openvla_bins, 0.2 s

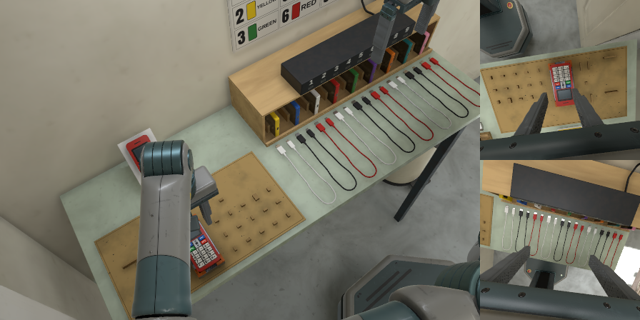R 348 -258 873, 7 53 85, 80 -54 27, 128. L -98 141 850, 7 52 85, -85 48 -23, 53. Base. Camera 904, -7 -53 -85

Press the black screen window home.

128 128 128 128 128 128 255 128 128 127 128 128 128 106 128 128 128
